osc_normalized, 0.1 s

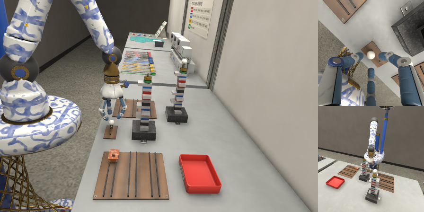R 347 92 73, 0 0 -100, 38 -93 0, 41, tips 0 -29 147, 25 14 147, -25 15 147. Base. Camera 441 -706 513, 12 89 -43, 99 -8 10

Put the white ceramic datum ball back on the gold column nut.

[-0.001, 0.000, -0.029, 0.000, 0.000, 0.000, 0.42, 0.000, 0.000, 0.000, 0.000, 0.000, 0.000, 0.000, 0.000, 0.000, 0.000, 0.000, 0.000]
